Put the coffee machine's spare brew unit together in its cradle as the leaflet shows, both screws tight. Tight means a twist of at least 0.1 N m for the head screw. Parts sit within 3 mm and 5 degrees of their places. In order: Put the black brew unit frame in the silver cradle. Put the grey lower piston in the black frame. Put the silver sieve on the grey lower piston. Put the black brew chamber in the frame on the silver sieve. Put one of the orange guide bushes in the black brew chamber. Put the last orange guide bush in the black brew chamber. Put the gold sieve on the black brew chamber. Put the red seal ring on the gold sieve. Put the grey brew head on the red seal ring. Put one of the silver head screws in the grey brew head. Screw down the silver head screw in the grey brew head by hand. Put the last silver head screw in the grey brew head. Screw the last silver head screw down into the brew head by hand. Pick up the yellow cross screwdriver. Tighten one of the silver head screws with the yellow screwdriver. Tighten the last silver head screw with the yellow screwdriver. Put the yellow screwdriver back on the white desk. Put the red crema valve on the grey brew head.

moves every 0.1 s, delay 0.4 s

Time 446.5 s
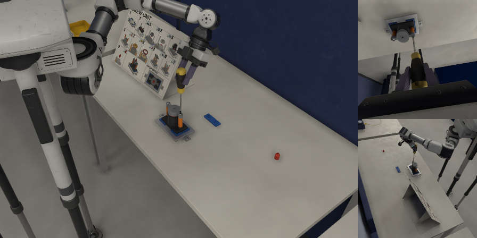C542 R501687507460586468563501422033e442631560

R501502500500507500500
R501503500500514500500
R501503500500519500500
R500503500500519499500
R500502500500519499500
R500502499500519499500
R500502499500520499500
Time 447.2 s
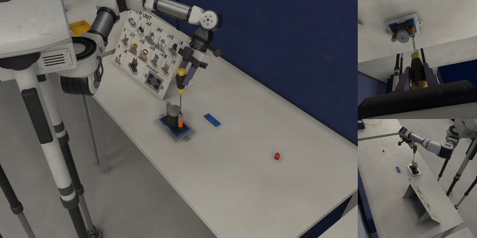C542 R501687507456585471556501417033e445632560

R500502500500520499500
R500502501499520499500
R501502501499520499500
R501502500500521499500e510494494
R501502500500520499500e508485491
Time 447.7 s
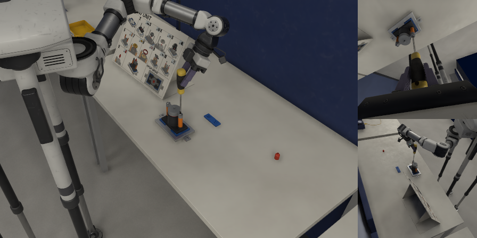C542 R501687507449585487527501404033e452633558

R500502500500514499500
hold
hold
hold
R500502500500495500500
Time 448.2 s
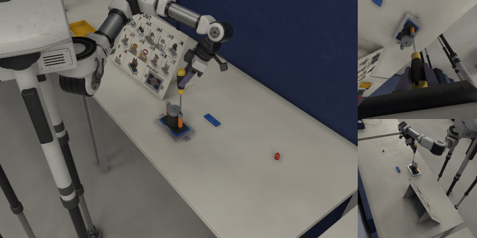C542 R501687507448585503495501400033e457631555

R500501500500489500500
R500500500500489499500
R500497500500494499500
R500492500
R501487501
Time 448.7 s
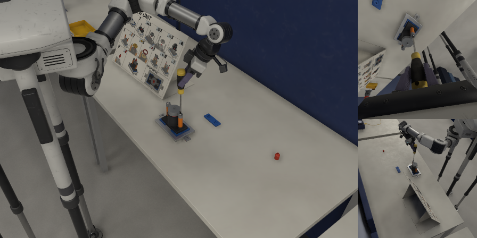C542 R501687507448585505492501400033e457630554

R507487503500500498500
R515491505500501496500
R527500509500504492500
R537509512500506489500
R549519516499508483500
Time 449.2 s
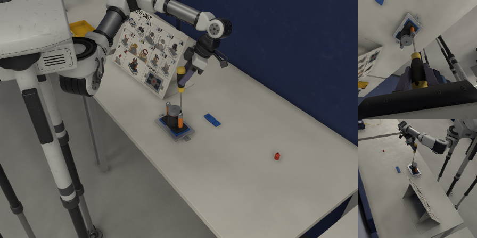C542 R501685507449586499502501400033e455628555

R559526518499510478500
R566530519498513473500
R569532519496514470500
R570532519494515467500
R570530519492515467500
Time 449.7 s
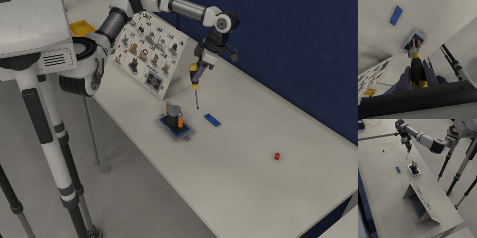C542 R516686512462593502495500400033e459630554

R570528518490516467500
R569528516489516467500
R568529516487515468500
R567529515486515470500
R564532515486514473500
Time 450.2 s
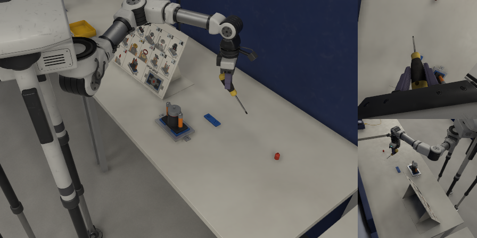C542 R550701520511599496471499404033e460646558

R559536514487512476500
R551541513488509480500
R542543511490507484500
R529542507493505489500
R517538503496503493500
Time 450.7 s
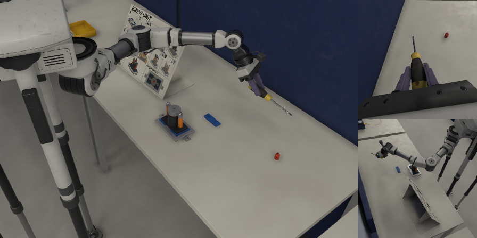C542 R583716528552579466447499415033e463676557

R507530501498501497500
R502523500499500498500
R501516500499500499500
R500512500
R500508501
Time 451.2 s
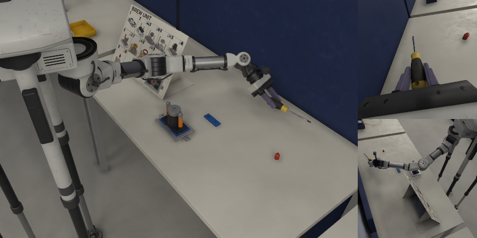C542 R602736532563558448436500423033e477695542

R500507500
R500505500
R500504499
hold
hold
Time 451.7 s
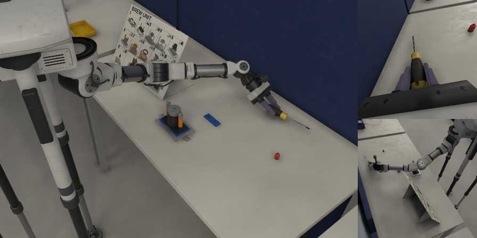C542 R602744532564556447436500423033e478698539

hold
R500499500500500500517
hold
hold
hold
hold
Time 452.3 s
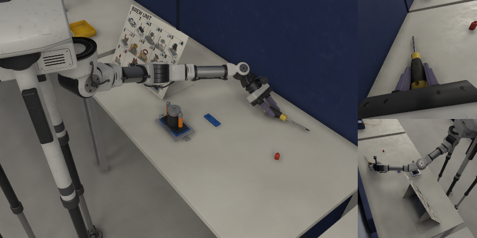C542 R602746532564557447436500423033e479699538

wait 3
R499495500
R499489501
R499483500
R499483499
R500483497501498501500
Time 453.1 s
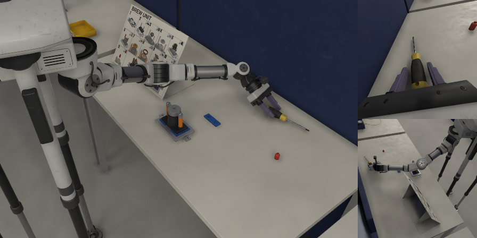C542 R602745532564556447436500423050e479699538

R500484495502495502500
R500485490503491505500
R499489485504488507485
R498492480505484510500
R497494477506480512500
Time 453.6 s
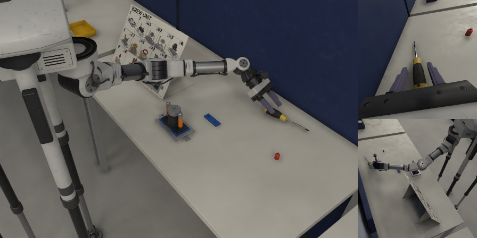C542 R602739532564557448437500422050e477696541

R495495476506477514500
R494497474505475516500
R495498473503471518500e528465487
R496497472502468519500e535471477
R495497470501467521500e540478467
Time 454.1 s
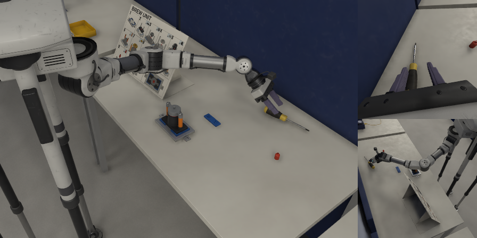C542 R601733524565569469457500410050e473687548

R493498469499467521500e540483462
R492499467495467521500e537488459
R491500467493467520500
R491498465491467520500
R492499463489468519500
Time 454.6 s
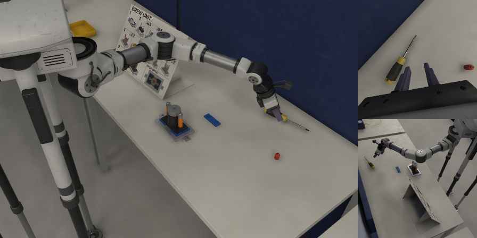C542 R598732510548588502505500400035e486671541

R492499461487468517500
R492501460486469515500
R494503461487472512500
R496505463488476509500
R497508471490482506500
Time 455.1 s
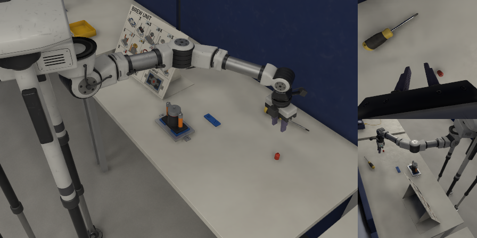C542 R594731493511599507558499419035e503667520

R497510479492488504500
R498511488496493502500
R500509495498497501500
R501507500
R501505501
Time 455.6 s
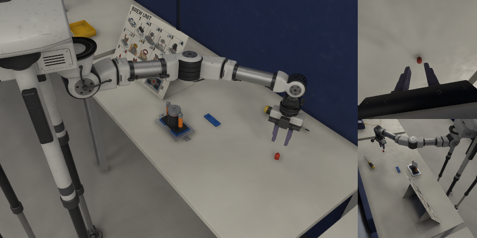C542 R591733475492599486588500452035e508671507

hold
R500501500
hold
hold
R500508501
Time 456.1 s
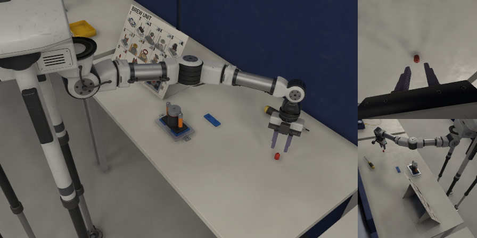C542 R590737472491598481591500458035e508674505

R501516501
R501521501
R500519500
R500514500
R500509500
R500506500
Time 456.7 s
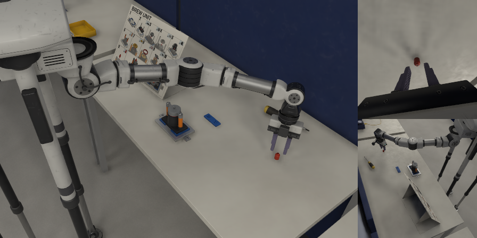C542 R591741472491598481591500458035e508675504

R500504500
R500502500
hold
R500500500500500500465
hold
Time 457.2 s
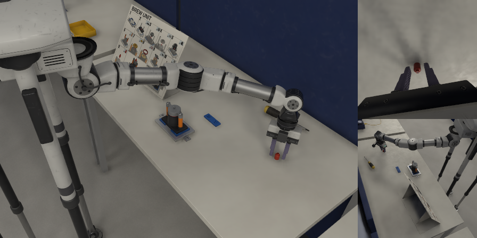C542 R591747472491598481591500458035e508678502

R500500500
hold
hold
hold
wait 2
R500493500
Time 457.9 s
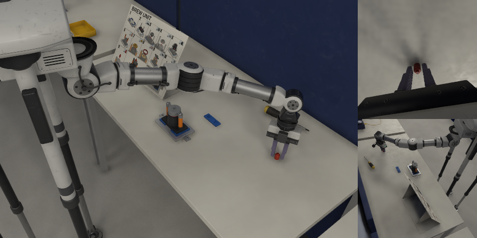C542 R591747472491598481591500458018e508678502

R498486500500501500500
R494479503500504500500
R487477507500507500500
R475475512500513500500
R463475517500519500500
R450475522500527501500
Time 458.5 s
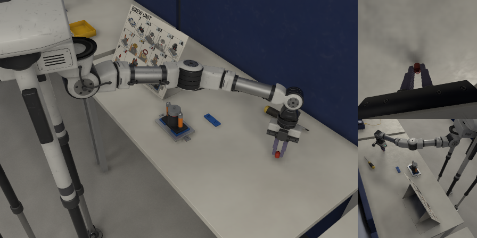C542 R590744472491598481590500457017e508677503

R443477525500533501500
R441481526500537501500
R443484526500538501500
R446485524500538501500e470495534
R448486523500538501500e470488531
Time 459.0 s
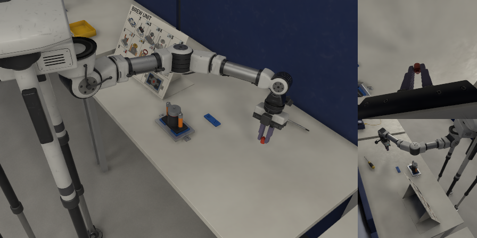C542 R573732480487598486572500431017e500673523

R448488522500538501500e468480530
R448488523500539501500
R447487523500539502500
R446486524500538502500e460468525
R444485524500538501500e454469525
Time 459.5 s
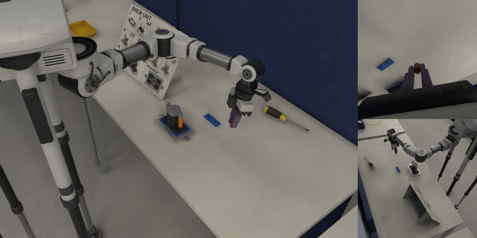C542 R547724493481598497516500401017e484669543

R442485524500537501500
R444487524500535501500e445480521
R448490525500530501500e444472515
R456496521500524501500e450480511
R465501516499517501500e458492508
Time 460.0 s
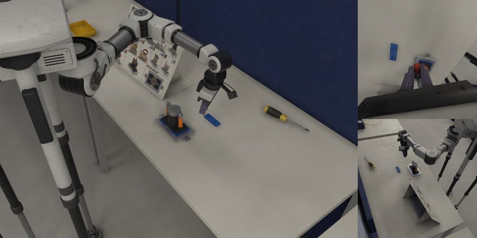C542 R520717505483598510452501412017e465656557

R478507510499511501500
R488509506500506500500
R495509502
R498507500
R500505500
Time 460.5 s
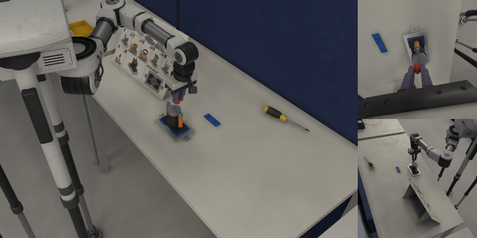C542 R497715515488598516420500440017e439648565

R500503500
hold
hold
hold
R500502500
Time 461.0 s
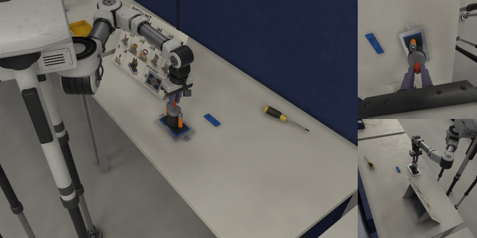C542 R495718516489598517418500443017e435649566

R500504501
R501504501
R501503501
R500503500
R499504500
hold
R499504499
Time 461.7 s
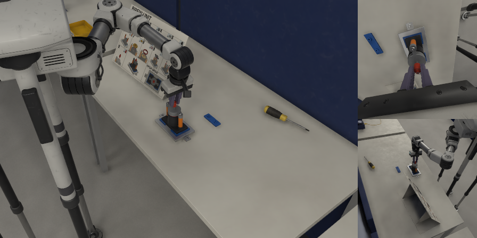C542 R495720516489598517418500443017e435650566

hold
hold
R500500501
R500495501
hold
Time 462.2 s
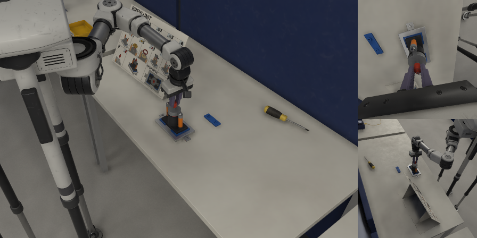C542 R496720516489598517418501443017e436650566

hold
R500501500
R500502500
R500503500
R500503500
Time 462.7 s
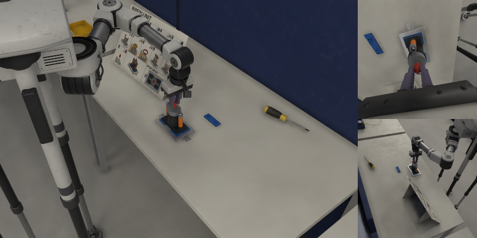C542 R495720516489598517418500443017e435650566

R499503500
R499504500
hold
hold
hold
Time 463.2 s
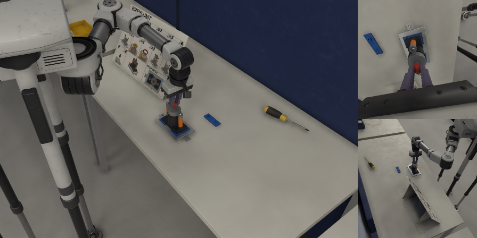C542 R495720516489598517418500443017e436650566

R499504501
R499506501
R499507501
R499508500
R499509500
R499508500
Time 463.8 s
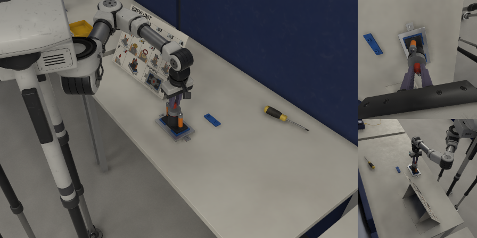C542 R495721516489598516418500443017e435650566

hold
hold
R499504501
R499501501
R499500501
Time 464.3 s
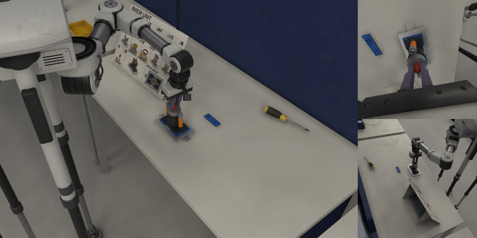C542 R495723516489598517418501443017e436651566

R499499500
R499498500
hold
hold
hold
R500500500
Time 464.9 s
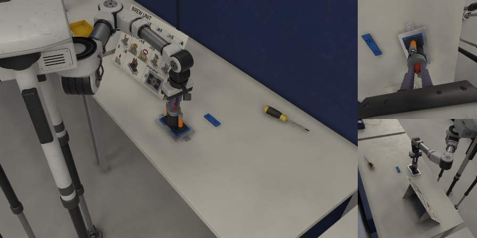C542 R495723516489598517418500443017e436651566

R500501500500500500514
R500501500500500500511
hold
hold
hold
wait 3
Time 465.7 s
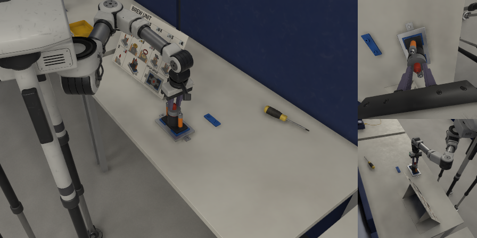C542 R495723516489598517418500443031e436651566

hold
R500494500
R500488500
R500484500
R500485501
R501485501
R500484500
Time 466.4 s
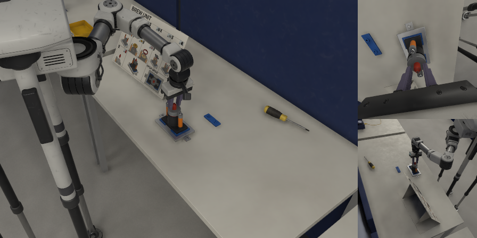C542 R495721516489598516418500443028e436651566

R499481498
R496478497500500500532
R493472495e495489498
R490468493
R489469493
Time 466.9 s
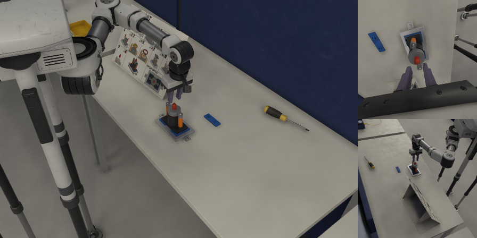C542 R495713516489598516418500443028e435646566

R489475494
R492483495500500501500
R495489497
R498494498
R499498499
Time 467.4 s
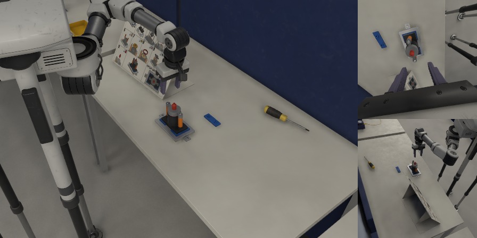C542 R491699513489598517418501443060e431640565

hold
hold
hold
hold
hold
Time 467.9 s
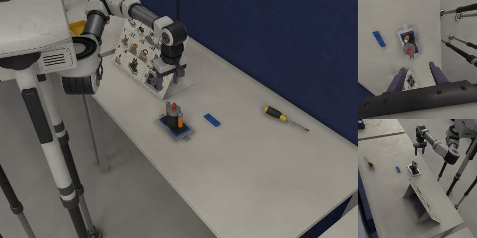C542 R489695512488598517418500443060e430637564

hold
hold
hold
hold
hold
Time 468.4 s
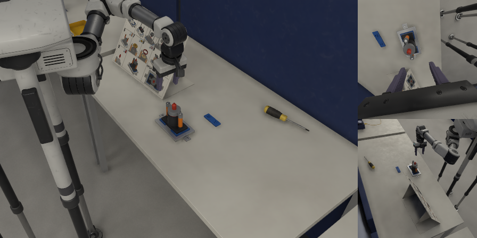C542 R489695512488598517418500443060e430637564

hold
hold
hold
hold
hold
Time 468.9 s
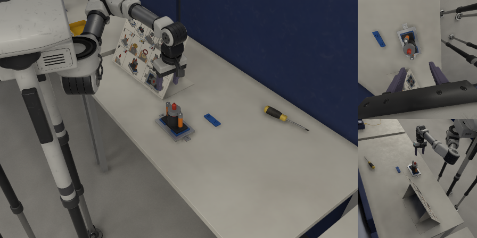C542 R489695512488598517418500443060e430637564

done
